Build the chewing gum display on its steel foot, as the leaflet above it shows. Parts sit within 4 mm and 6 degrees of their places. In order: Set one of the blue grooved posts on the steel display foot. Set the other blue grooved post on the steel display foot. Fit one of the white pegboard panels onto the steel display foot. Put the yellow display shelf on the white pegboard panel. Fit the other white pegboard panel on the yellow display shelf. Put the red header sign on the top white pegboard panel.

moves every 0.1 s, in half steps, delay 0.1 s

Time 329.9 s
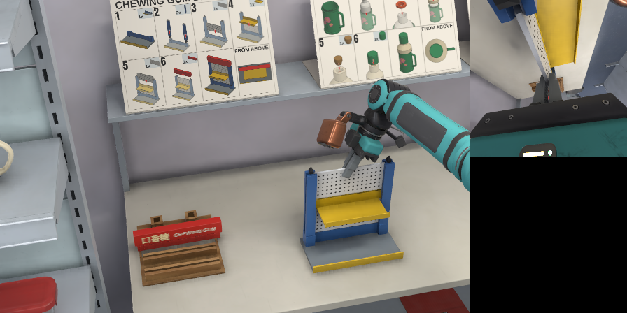C533 R561735585457590491520500402005

hold
hold
R503502499500500500528
hold
R501500498
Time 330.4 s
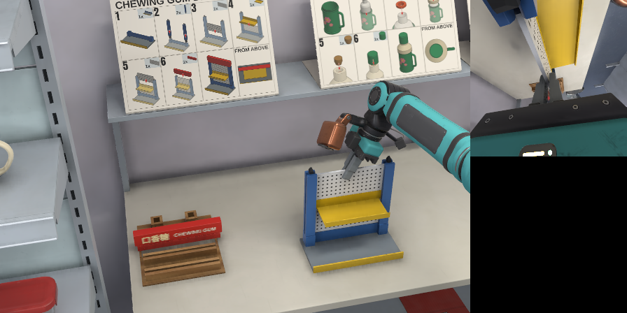C533 R561736585457590491520500402016

hold
R501492496
R501474496
R497450497
R482424498
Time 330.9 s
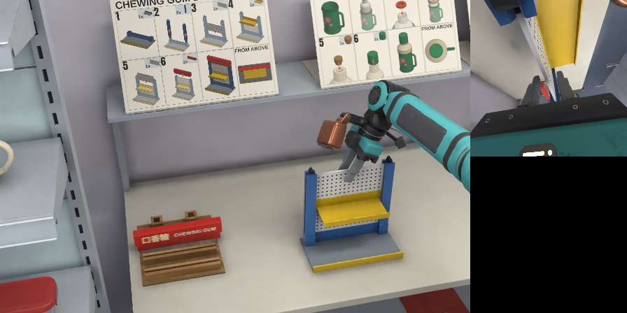C533 R561735585457590491520500402033

R460414499
R430422502
R401440501
R377466501499498502500
R365488501499498502504
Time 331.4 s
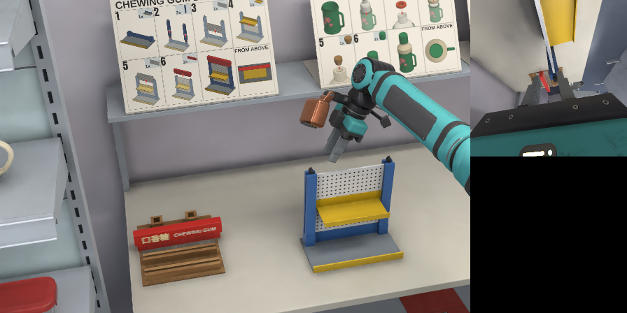C533 R548720585458590491520500402033

R362508502
R362522502499498502508
R365534501
R368546502499498504505
R373556502
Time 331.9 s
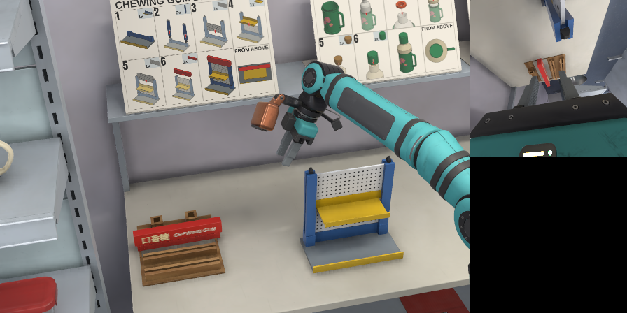C533 R518723587458590490522500402047

R377564503499500502505
R379568504
R380570504501500503504
R379568504
R377566503
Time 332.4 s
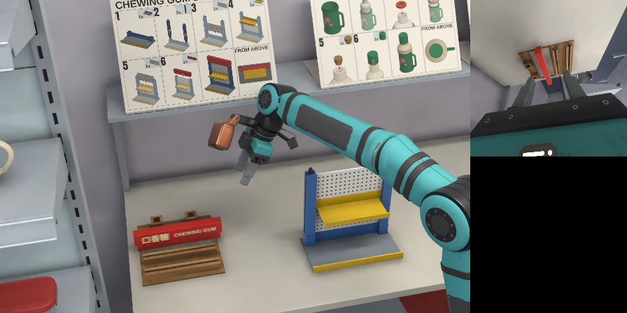C533 R491738588457590490522499402055

R375566502
R375568501
R383578497
R392586494
R410592493
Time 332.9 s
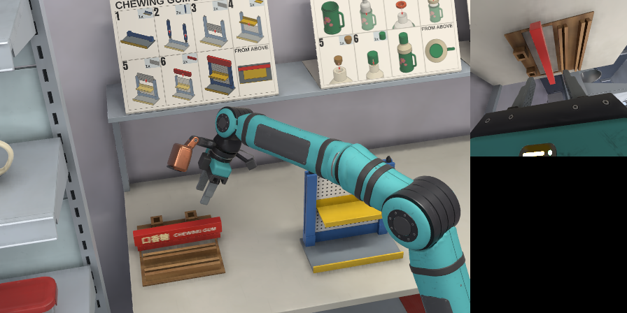C533 R464754588457590490522499402055

R427590492
R448574493
R466554493
R483530494
R493514496
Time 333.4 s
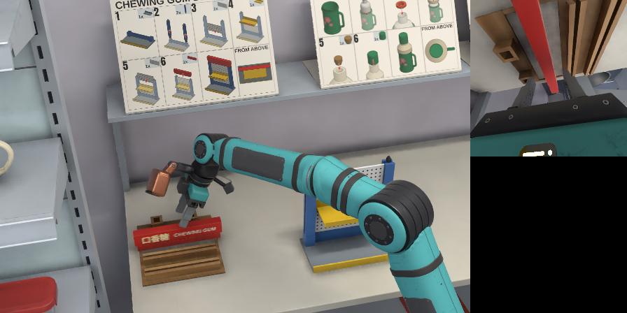C533 R451770587457590490522500402055

R497504497
hold
hold
hold
R492516497
R482534496
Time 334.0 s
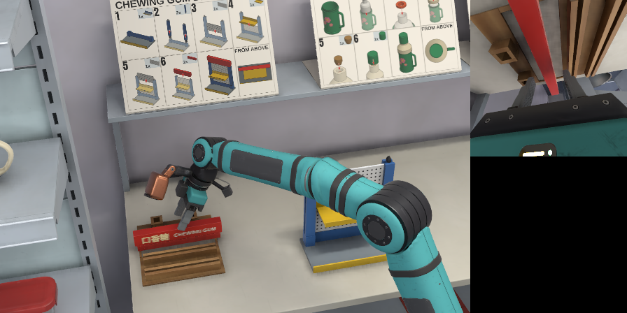C533 R450772587457590490522500402055

R477548494
R477544492500500500478
R485528493
R491516495
hold
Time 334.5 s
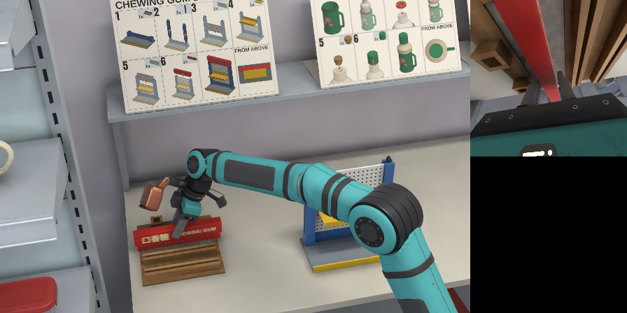C533 R445781586457590490522500402033

hold
hold
R501496498500500500467
hold
hold
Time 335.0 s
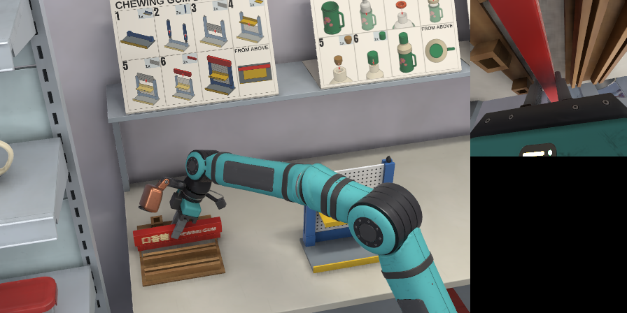C533 R445782586457590490522500402026

hold
R503486497
R503466497
R503446497
R503436499
R500446500
R501466498
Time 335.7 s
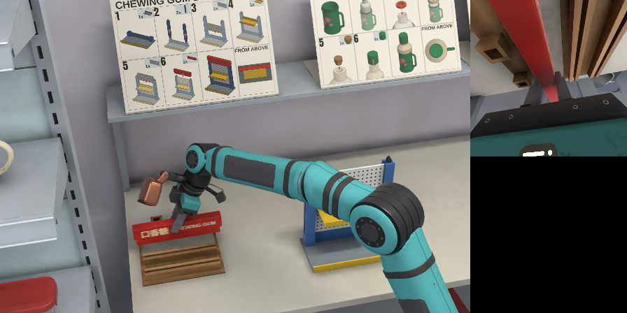C533 R445775586457590490522500402026

R501484498
hold
hold
R518482502
R539466504
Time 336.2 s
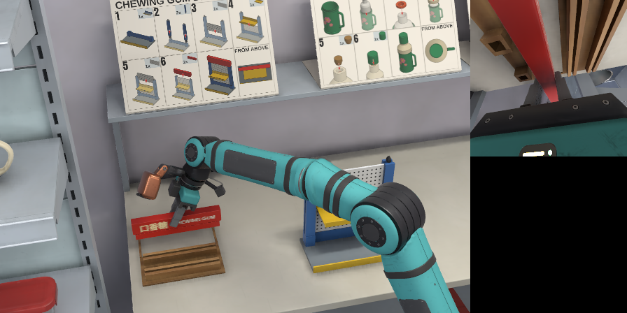C533 R445771586457590490522500402026

R566442510
R587426510
R601418515
R607418515
R607418515
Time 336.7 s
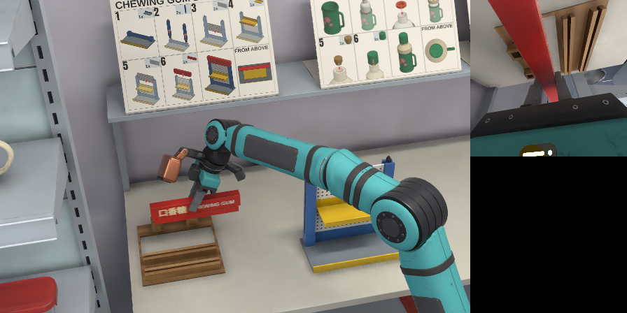C533 R461758589456589490522500402026

R608418513501502498500
R609416513
R610416512
R611418510
R611420508
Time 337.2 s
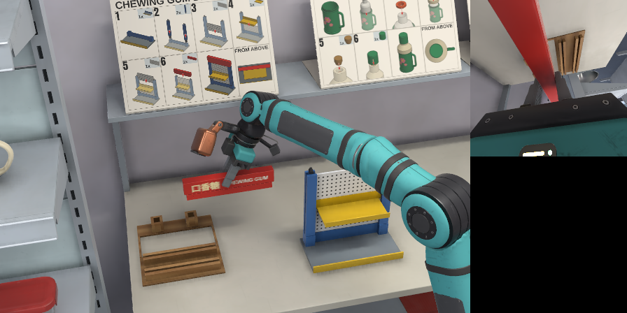C533 R484741592457590490521500402026

R614422505
R615426503500502500500
R618430499
R620436496
R623442491
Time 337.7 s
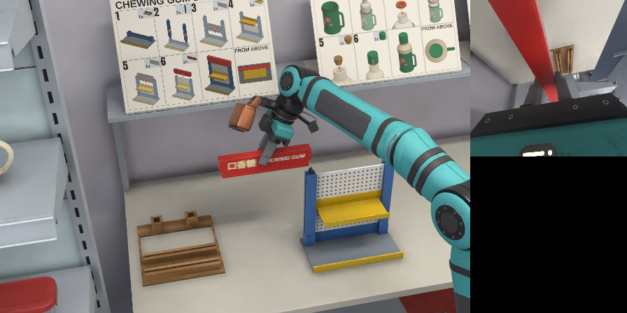C533 R509725593456589491520500402026

R625446485
R627450479
R628454477
R628460475
R628466475
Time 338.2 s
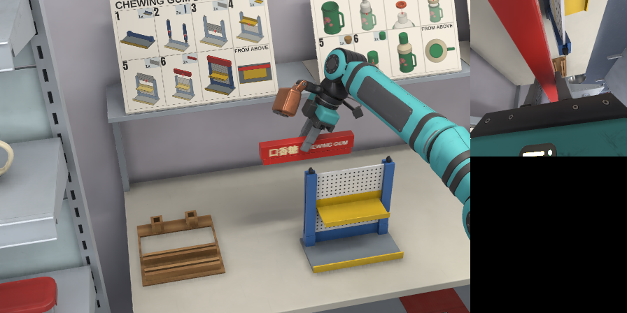C533 R536715590456589491520500402026

R620472475
R607478477
R580492480
R556504485
R530516491
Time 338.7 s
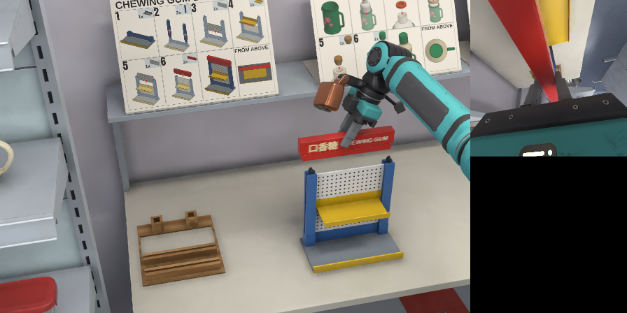C533 R559710585456589491520500402026

R514520496
R505516497
R501510498
hold
hold
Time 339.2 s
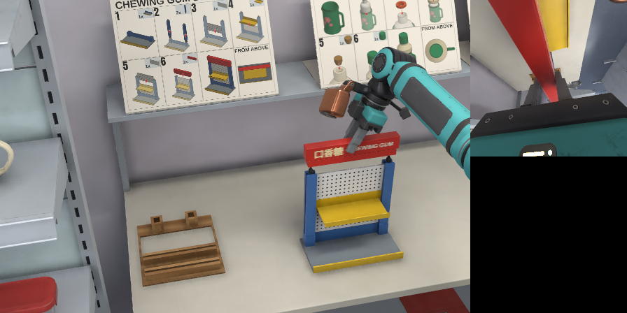C533 R562714585457590491520500402026

hold
R503506497
R505514497
R504522499
R503524499
R503524499
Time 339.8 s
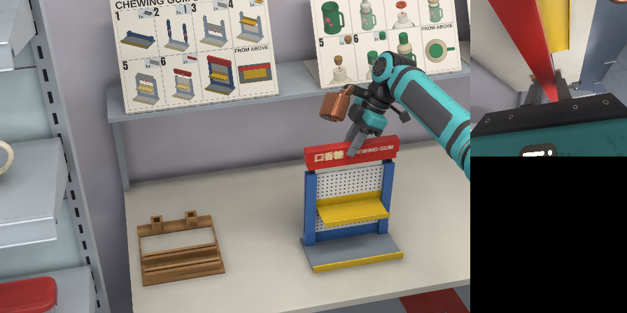C533 R562717585457590491520500402026

R501522496
R501516496
R501510496
hold
hold
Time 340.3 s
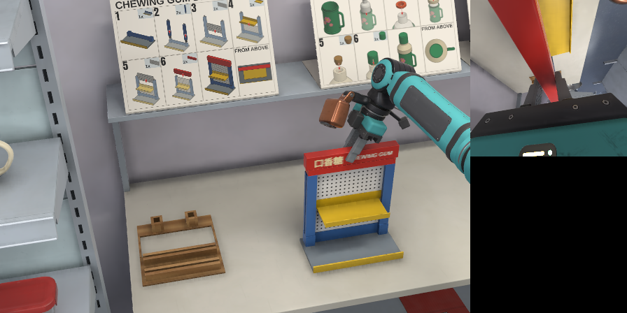C533 R562721585457590491520500402026

R503506499500500500529
hold
R501504498
hold
R501492496
R503476497
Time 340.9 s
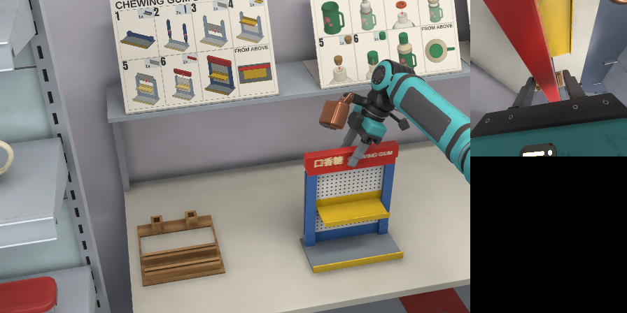C533 R562722585457590491520500402055

R503454497
R506428496
R511412493
R524412485
R537422470
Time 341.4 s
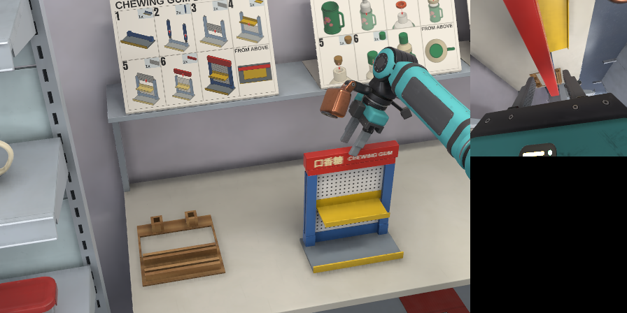C533 R562712585457590491520500402055

R550428445
R557432424
R559440412
R559454412
R548472427
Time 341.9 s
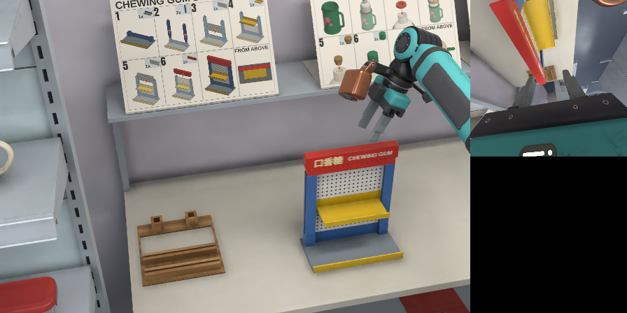C533 R572696573456590491520500402055

R535484446
R520492471
hold
hold
hold
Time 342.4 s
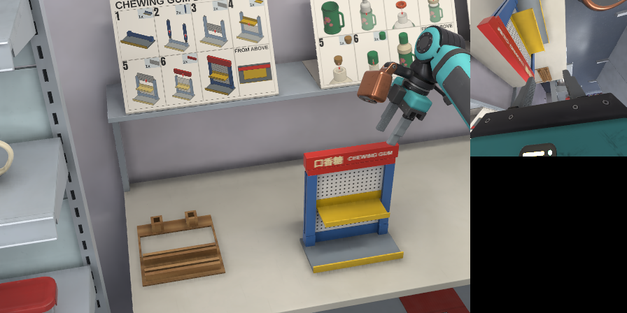C533 R580693563456590491520500402055

hold
hold
hold
hold
hold
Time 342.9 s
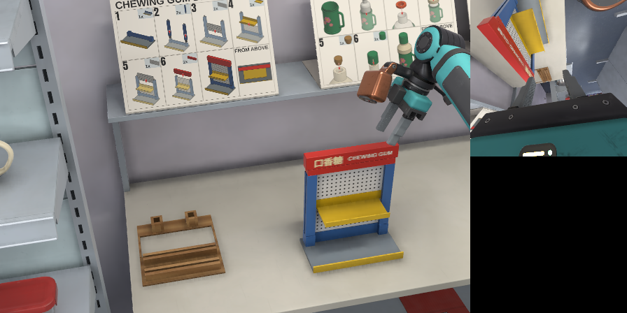C533 R579693563457590491520500402055

hold
hold
hold
hold
hold
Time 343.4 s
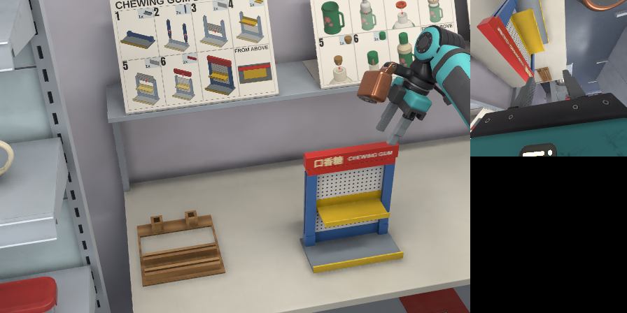C533 R579693563457590491520500402055

done
